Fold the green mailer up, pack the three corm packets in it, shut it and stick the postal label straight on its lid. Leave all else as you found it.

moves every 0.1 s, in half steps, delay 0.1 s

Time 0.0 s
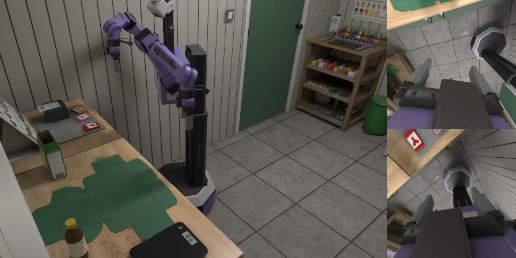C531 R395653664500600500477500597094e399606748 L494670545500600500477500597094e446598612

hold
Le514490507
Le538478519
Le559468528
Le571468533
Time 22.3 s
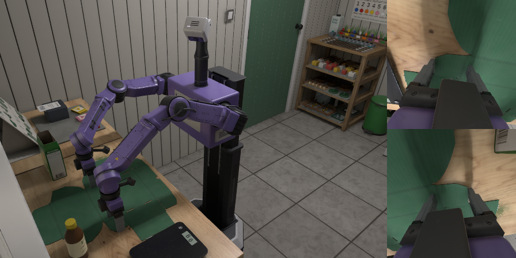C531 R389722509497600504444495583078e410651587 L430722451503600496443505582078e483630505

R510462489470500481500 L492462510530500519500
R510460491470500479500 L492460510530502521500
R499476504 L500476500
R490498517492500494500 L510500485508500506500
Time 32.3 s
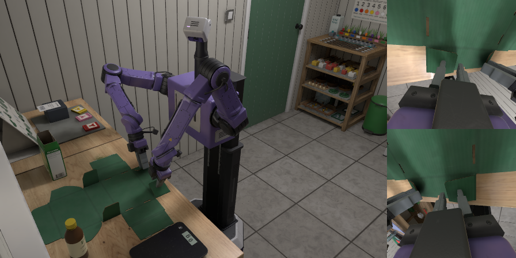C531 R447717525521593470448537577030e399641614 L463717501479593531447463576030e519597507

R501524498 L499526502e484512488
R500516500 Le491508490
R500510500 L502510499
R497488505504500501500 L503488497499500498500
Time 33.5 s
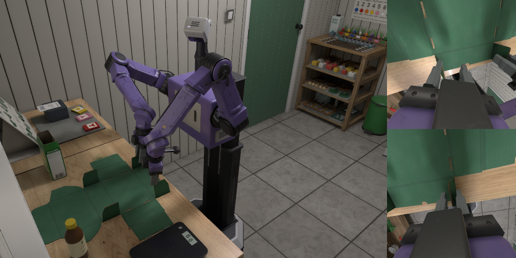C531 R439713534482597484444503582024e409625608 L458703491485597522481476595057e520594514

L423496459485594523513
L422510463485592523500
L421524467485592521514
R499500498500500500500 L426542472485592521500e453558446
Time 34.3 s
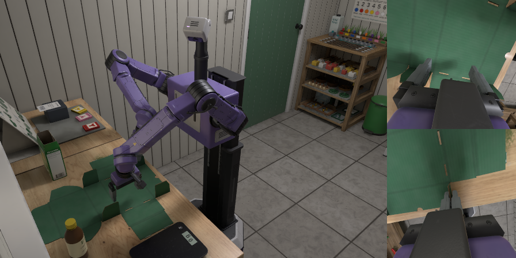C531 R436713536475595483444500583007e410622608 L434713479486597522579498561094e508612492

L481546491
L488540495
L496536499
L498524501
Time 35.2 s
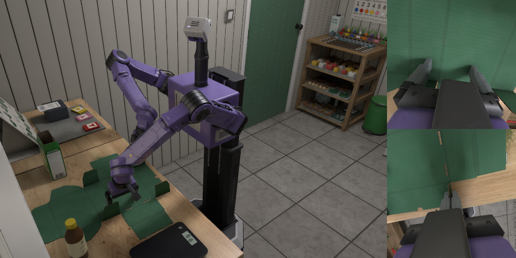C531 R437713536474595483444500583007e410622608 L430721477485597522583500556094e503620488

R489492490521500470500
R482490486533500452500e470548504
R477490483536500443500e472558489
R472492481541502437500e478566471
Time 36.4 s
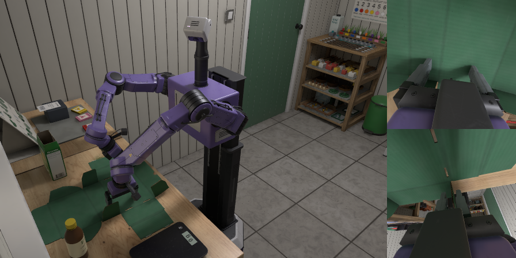C531 R429711530546583530444501583024e406645595 L430721477485597521582500557094e502620489

R499496498
R499478496
R499456496499496502500
R502438493493480504500
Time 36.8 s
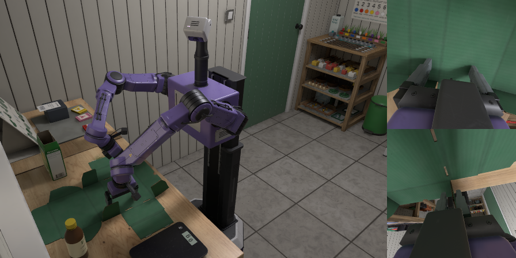C531 R428709530545584530444500583024e407644594 L430721477485597521582500557094e502620489

R510432489486460508504e515466494
R527444478478438512500e522472482
R545460467473424516512e526480472
R559484459469418517500e526490466
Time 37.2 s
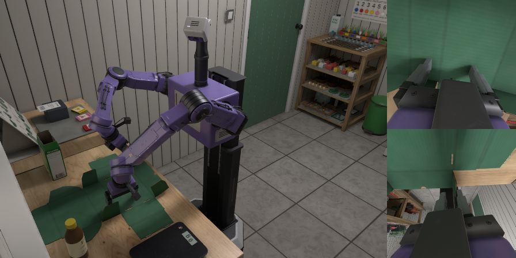C531 R431698528532589532424504565039e409638594 L430721477485597521582500557094e502620489

R567498455469414517513e524500467
R567512455469414517500e518514468
R567518455467414517512e515522469
R561530459467416517500e508532475
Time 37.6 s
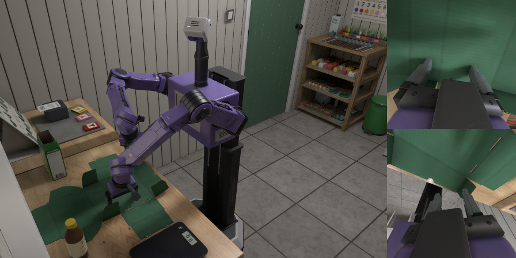C531 R443697520507597524401503517064e414637587 L430721477485597521582500557094e502620489

R558540460467414517513e503542479
R550552462467414517500e494558485
R542558462469418515500e489568490
R532558466476438511500
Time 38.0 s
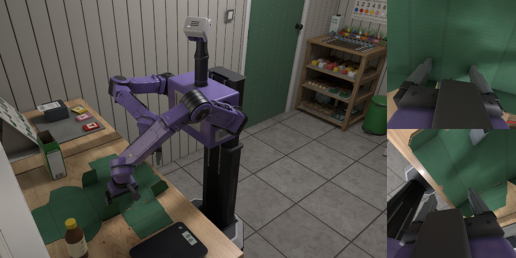C531 R453705514489599503407491464078e415644583 L430721477485597521582500557094e502620489

R526552472485462506500
R521542478493484504500
R517534485496494501505
R508522490
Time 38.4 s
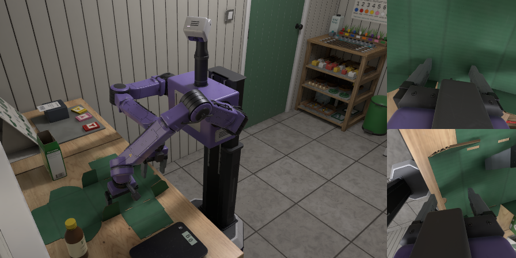C531 R458713509485598491418483445078e415653581 L430721477485597521582500557094e502620489

hold
R499504498500502500497
hold
R499500498
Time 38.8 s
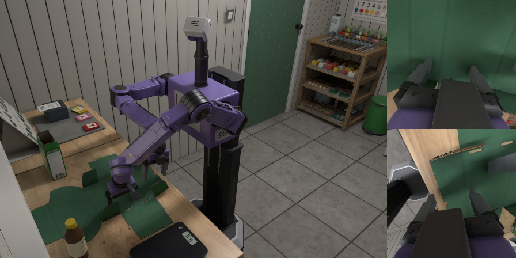C531 R459715509485598490418482445080e416654580 L430721477485597521582500557094e502620489

hold
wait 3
R497502497
hold
hold
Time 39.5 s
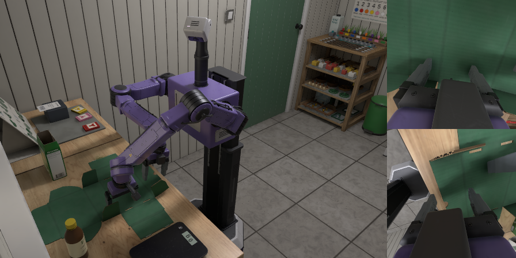C531 R459715508485598490418482445080e416654580 L430721477485597521582500557094e502620489

hold
R493508498496496507500e497508503
R487512497490494515500e497506503
R482514494485496523500e500502500
R483506492482498526500e502488499
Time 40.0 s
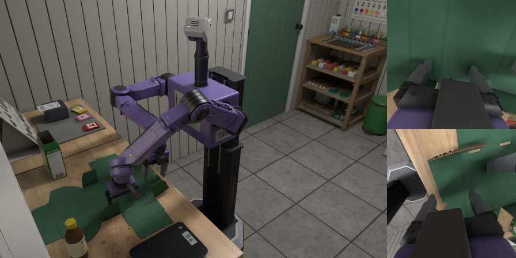C531 R458716508482598488420478444080e416655580 L430721477485597521582500557094e502620489

R485498490484500525500e505484497
R487490489485500521500e505482497
R487480491490500515500e504482499
R485472490491500513500e502480501
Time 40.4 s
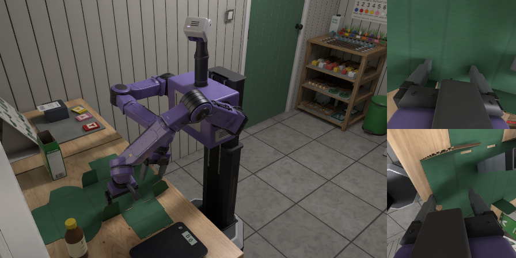C531 R456716507468592478425461447080e416653579 L430721477485597521582500557094e502620489

R480462487494500510500e501478504
R473456483496500507503e501476504
R467458476e496486507
R464466474498500501485
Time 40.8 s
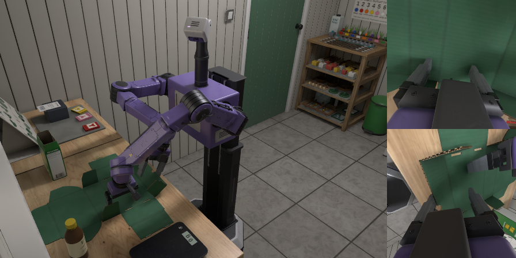C531 R453710505462589473428454449085e416649580 L430721477485597521582500557094e502620489

R460476474497496495500
R460488474493494488482
R470508479487490476500
R480526487485486467489e453566550
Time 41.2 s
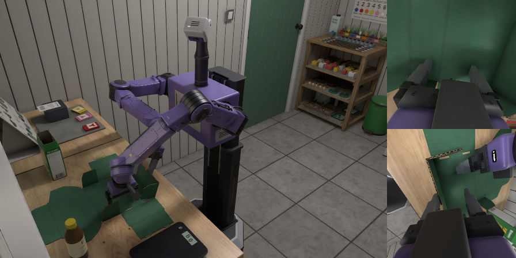C531 R448705501466589471427455448061e414649582 L430721477485597521582500557093e502620489

R490540492483486461500e451580557
R493546496485486459490e458582561
R496542499484488455500e467578561
R500536500488490454489e474574559
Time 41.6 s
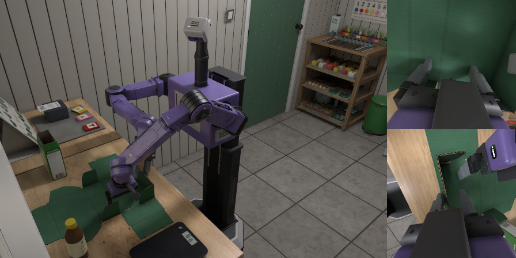C531 R446710500489592461422468446041e406661591 L430721477485597521582500557093e502620489

R501530502499494457500e487554537
R500522500512498461495e499536513
R499514498517500471500e503514497
R501508498513500478473e505512495
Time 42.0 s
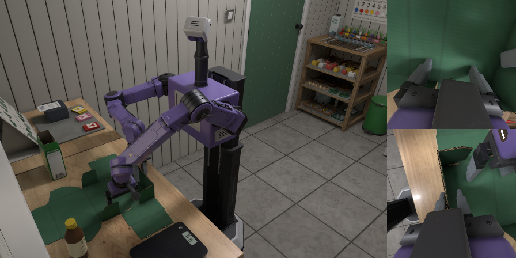C531 R447714501516590460419489443027e403671598 L430721477485597521582500557093e502620488

R507506504
R510502506503500495500
R510504506
hold
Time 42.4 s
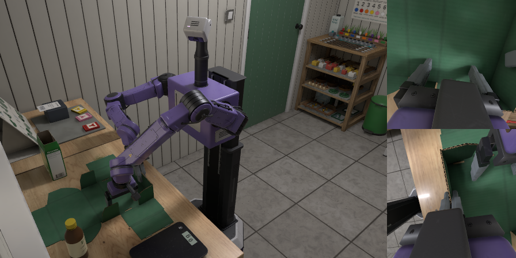C531 R448715502524591466419500441007e403672598 L430721477485597521582500557093e502620488

hold
R502502499
hold
L501510504
L497496503500498500500
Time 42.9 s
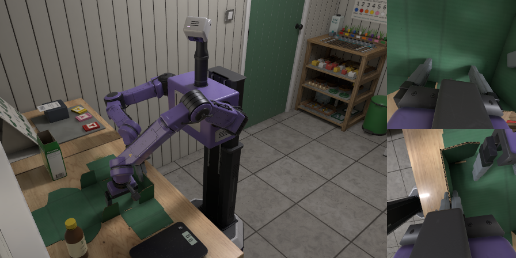C531 R449715502524591466419499441008e403672598 L430721477485597521583500556093e502620489

R500502500 L493478504500496500500
R496502509501504498500 L489470511
R491502519 L487472520
R487502530 L485484531
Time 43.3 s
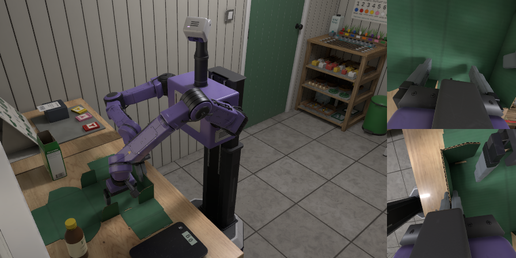C531 R449715503524591466418500442007e403672598 L429718478485597521582500558094e503618490

R485502535 L483494536500502500500
R484502533501504498500 L482498534
R487502528e489506530 L485500529
R493506519 L491500519
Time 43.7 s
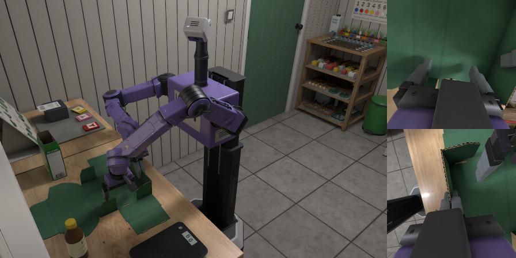C531 R446715508524591465418500443007e401671604 L426717484485597521582500557094e501617492

R496510509
R499512502
hold
hold
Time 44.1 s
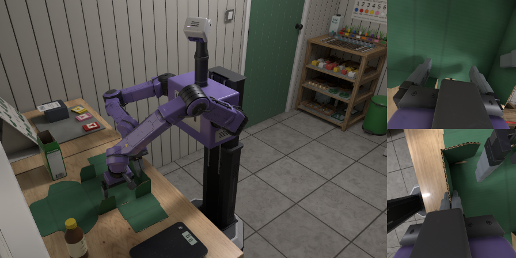C531 R446715510524591465418500443007e400672606 L425717486485597521582500557094e500617494

hold
hold
hold
L496502499
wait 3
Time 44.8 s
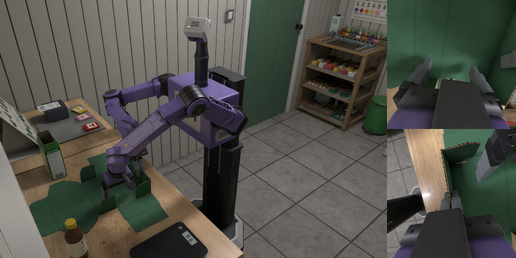C531 R446715510524591465418500443007e400672606 L425717486485597521582500557094e500617494

L481504482495500495500
L462506465487500491500
L444504445482498488500
L441500435482498488500
L469502432482500488500
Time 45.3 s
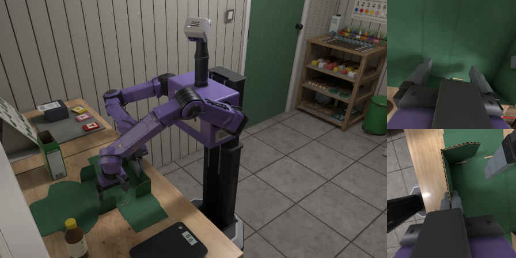C531 R446715510524591465417500443007e400672606 L420717481489598516582500557094e495622495

L501508435480500489500
L521508449480500489500
L523504463483500490500
L523502486
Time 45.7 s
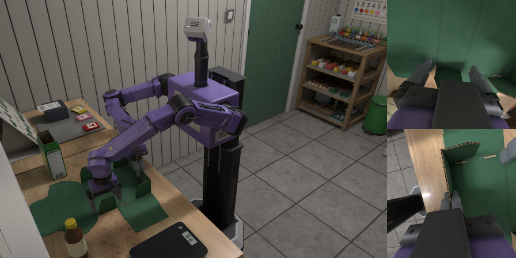C531 R446715510524591465417500443007e400672606 L418718469497600505582500557094e490628497

L523502502
L522498511499500498500
L515490510501500496500
L513482509504500493500
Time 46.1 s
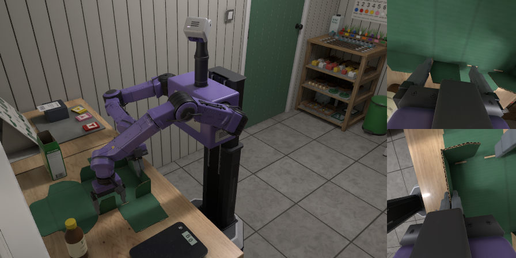C531 R446715510524591465418500443007e400672606 L422718468499600500582501557094e491624498

L513474511508500490500
L520464513509500487500
L523460517510500485500
L528458519508500485500
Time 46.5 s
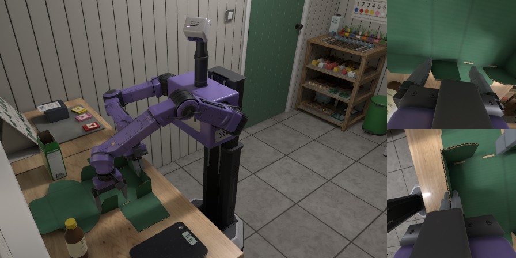C531 R446715510525591465418500443007e400672606 L424713470504600503582495557094e492623498

L531462523509500487500
L538470525
L543476530
L546486533
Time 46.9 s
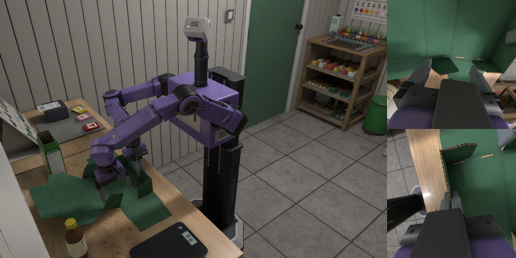C531 R446715511525591466418501443008e400672606 L429705474509599506582489557094e496616500

L549494535
L548506533502500499500
L548516533501500502500e530462521
L545528529498500507500
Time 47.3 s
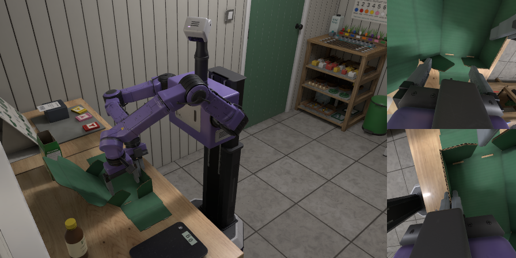C531 R446715511525591466418500443008e400672606 L436702478508600506582490557094e501610502

L538536525494500508488
L520538513496500507500
L501536504497500505500
L486528502
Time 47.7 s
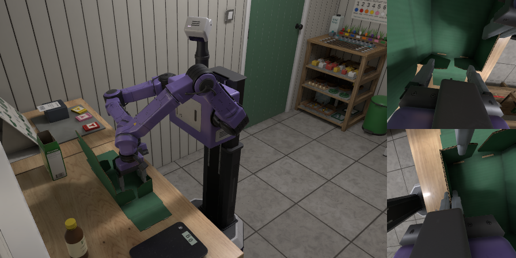C531 R446715511524591465418500442008e400672606 L443704483500600500582500557081e507603507

L485528506
L486528508
hold
hold
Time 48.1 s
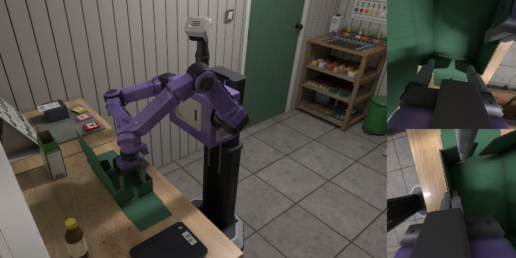C531 R446715511524591465418500442008e400672606 L441705484497600497582504558081e506603509

hold
L499526496
L500524494509500494513
L506510484510496489500
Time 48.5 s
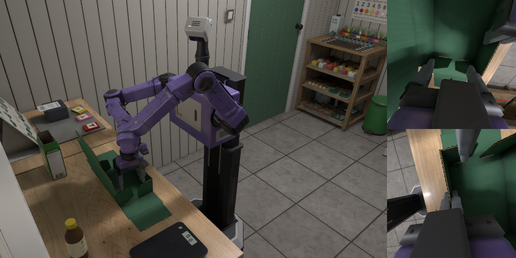C531 R446715511524591465418500443008e400672606 L440705485497600497582504557081e506603509

L511498472512494484500
L497494466515494479500
L483496467517496479500
L480502480514498484500
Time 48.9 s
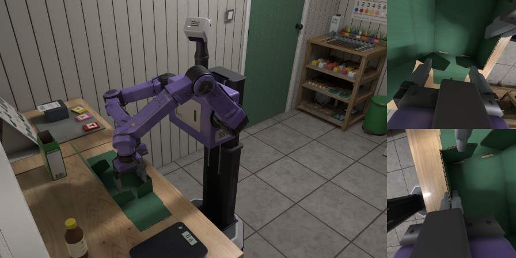C531 R446715511525591466418500443008e400672606 L441703480504600503580495560094e506604506

L492508494510500489500
L514514513503500497500
L529520523501500502500
L537528529496500507500
